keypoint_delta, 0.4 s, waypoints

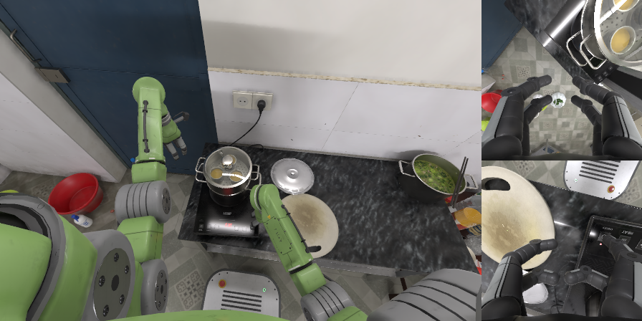R 116 819 253, 17 99 2, -98 17 -13, 68, tips 18 -13 135, 18 72 145, -18 11 108, -18 -11 108. L -243 605 452, 5 100 -6, 63 -8 -78, 31, tips 18 24 147, 18 -24 147, -18 -23 146, -18 24 147. Base. Camera 1668, 0 83 56, 100 0 0

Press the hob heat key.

R499498499497499500506498501t500500499i500500500m500500500r500500500 L500500500503499496498500503t500500500i500500500m500500500r500500500 B500500500
